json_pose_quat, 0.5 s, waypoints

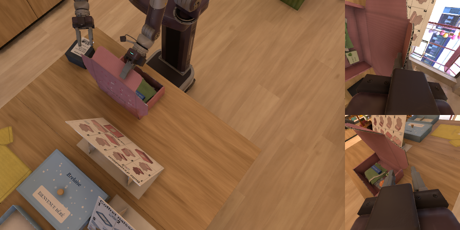R 476 -107 234, 64 64 -42, 71 -70 0, 45. L 510 192 299, 85 1 -53, 53 0 85, 7. Base. Camera 864 704 1355, -31 -20 -93, -63 78 4
{"right": {"position": [0.476, -0.107, 0.234], "rotation": [0.207, -0.779, -0.324, -0.496], "gripper": 0.045}, "left": {"position": [0.510, 0.192, 0.299], "rotation": [0.340, 0.618, 0.620, 0.344], "gripper": 0.007}, "base": [0.000, 0.000, 0.000]}

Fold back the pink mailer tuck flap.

{"left": {"position": [0.517, 0.192, 0.292], "rotation": [0.419, 0.568, 0.571, 0.419], "gripper": 0.004}}
